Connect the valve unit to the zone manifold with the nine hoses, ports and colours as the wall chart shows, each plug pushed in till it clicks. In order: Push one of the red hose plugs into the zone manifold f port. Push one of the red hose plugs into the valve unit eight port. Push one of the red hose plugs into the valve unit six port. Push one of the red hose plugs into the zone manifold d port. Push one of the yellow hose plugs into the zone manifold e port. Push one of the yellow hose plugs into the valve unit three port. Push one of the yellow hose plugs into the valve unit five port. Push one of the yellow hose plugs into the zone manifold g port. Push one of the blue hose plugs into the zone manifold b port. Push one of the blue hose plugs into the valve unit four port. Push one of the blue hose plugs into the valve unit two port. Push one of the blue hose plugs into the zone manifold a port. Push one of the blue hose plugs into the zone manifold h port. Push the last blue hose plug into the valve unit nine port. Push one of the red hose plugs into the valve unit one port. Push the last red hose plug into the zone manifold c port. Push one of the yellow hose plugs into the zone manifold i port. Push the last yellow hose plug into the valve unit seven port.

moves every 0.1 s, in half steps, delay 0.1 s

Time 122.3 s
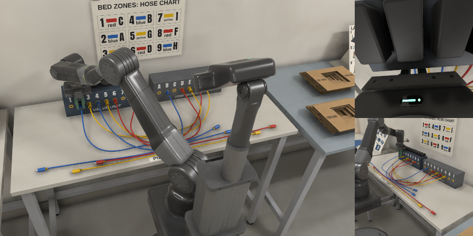C541 R402743534500600501595500533015e460646473

R501496498
hold
hold
hold
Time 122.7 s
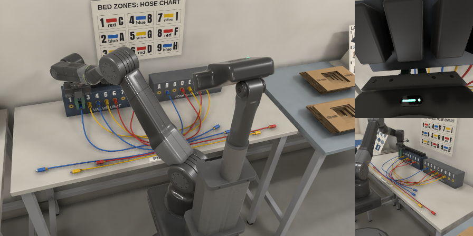C541 R402743534500600501594500533015e460646472

R502498500500500500500
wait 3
R502498500500500500514
R502498500500500500510
hold
hold
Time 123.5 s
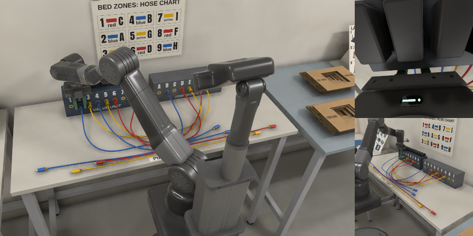C541 R402743534500600501595500533029e460646472

hold
hold
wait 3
R507478488498500500500
R514456480
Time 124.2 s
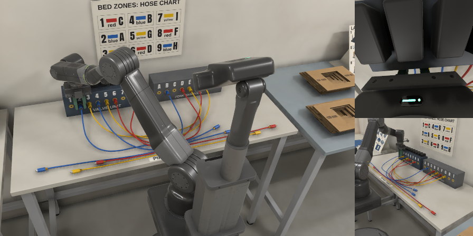C541 R402743534500600501595500533025e460646472

R529444475500506500500
R547444473500512500500
R571458479500516500500
R595478486498520500500
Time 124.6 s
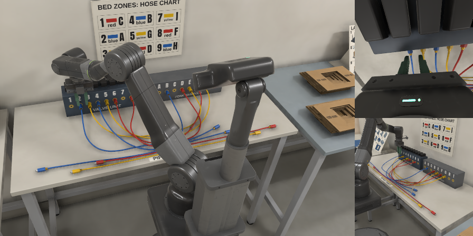C541 R407732529500600500596500529025e467638467

R611492492498524499500
R620496494500528498500
R624498496500528500500
R626498495500526500500
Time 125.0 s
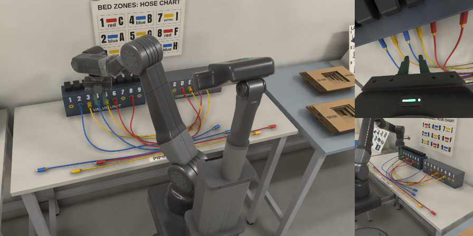C541 R430730527500600500599500511025e482628463

R626498495500526500500
R626498495500528498500
R626498495500528498500
R624498496501528498500
